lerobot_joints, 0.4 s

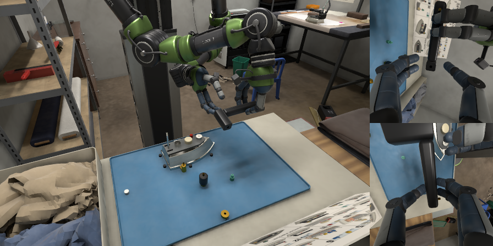R joints -44 30 81 -19 -95 -143, 487 152 1042, -26 -8 -96, -96 -2 27, 16, tips 0 -17 144, 12 16 146, -12 16 145. L joints -54 -23 107 -115 -68 -73, 444 77 1052, 93 14 -33, 32 7 94, 49, tips 0 34 146, 12 -32 146, -12 -33 146. Torso joints 749. Base. Camera 975 -220 1419, -76 26 -59, 36 93 -4
{"right_j1.pos": -44.4, "right_j2.pos": 30.3, "right_j3.pos": 81.1, "right_j4.pos": -19.2, "right_j5.pos": -94.8, "right_j6.pos": -143.3, "right_grip.pos": 13, "right_thumb_x.pos": 0.0, "right_thumb_y.pos": -16.6, "right_thumb_z.pos": 144.2, "right_index_x.pos": 11.5, "right_index_y.pos": 16.3, "right_index_z.pos": 146.2, "right_middle_x.pos": -11.5, "right_middle_y.pos": 16.4, "right_middle_z.pos": 145.5, "left_j1.pos": -54.2, "left_j2.pos": -23.2, "left_j3.pos": 107.3, "left_j4.pos": -115.5, "left_j5.pos": -67.8, "left_j6.pos": -73.0, "left_grip.pos": 39, "left_thumb_x.pos": 0.0, "left_thumb_y.pos": 33.6, "left_thumb_z.pos": 145.7, "left_index_x.pos": 11.5, "left_index_y.pos": -32.0, "left_index_z.pos": 146.4, "left_middle_x.pos": -11.5, "left_middle_y.pos": -32.6, "left_middle_z.pos": 146.2, "t1.pos": 749.0, "forward.pos": 0.0, "left.pos": 0.0, "turn_left.pos": 0.0}

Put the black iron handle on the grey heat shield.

{"right_j1.pos": -44.5, "right_j2.pos": 30.4, "right_j3.pos": 81.1, "right_j4.pos": -19.2, "right_j5.pos": -94.9, "right_j6.pos": -143.2, "right_grip.pos": 1, "right_thumb_x.pos": 0.0, "right_thumb_y.pos": 5.8, "right_thumb_z.pos": 134.1, "right_index_x.pos": 11.5, "right_index_y.pos": -1.1, "right_index_z.pos": 139.0, "right_middle_x.pos": -11.5, "right_middle_y.pos": 0.8, "right_middle_z.pos": 139.7, "left_j1.pos": -52.5, "left_j2.pos": -22.8, "left_j3.pos": 106.4, "left_j4.pos": -116.2, "left_j5.pos": -66.3, "left_j6.pos": -71.8, "left_grip.pos": 39, "left_thumb_x.pos": 0.0, "left_thumb_y.pos": 33.6, "left_thumb_z.pos": 145.7, "left_index_x.pos": 11.5, "left_index_y.pos": -32.0, "left_index_z.pos": 146.4, "left_middle_x.pos": -11.5, "left_middle_y.pos": -32.8, "left_middle_z.pos": 145.9, "t1.pos": 749.0, "forward.pos": 0.0, "left.pos": 0.0, "turn_left.pos": 0.0}
